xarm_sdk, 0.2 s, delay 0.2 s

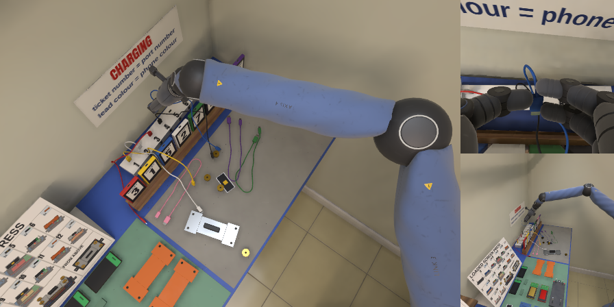R 535 -1168 1028, 34 -44 -83, -74 -68 6, 5, tips 0 -17 159, 15 7 161, -15 15 160. Base. Camera 427 -610 1880, -8 -35 -94, -98 19 1
arm.set_servo_cartesian([535.3, -1168.1, 1028.4, 175.9, -33.9, -45.1])
arm.set_gripper_position(29)
arm.move_thumb(0.0, -16.5, 158.6)
arm.move_index(15.2, 7.4, 161.1)
arm.move_middle(-15.2, 14.9, 160.2)
base.move(0.0, 0.0, 0.0)

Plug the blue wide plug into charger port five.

arm.set_servo_cartesian([553.8, -1200.8, 961.0, 174.5, -37.6, -44.4])
arm.set_gripper_position(0)
arm.move_thumb(0.0, -12.3, 156.0)
arm.move_index(15.2, 2.5, 158.1)
arm.move_middle(-15.2, 12.0, 158.5)
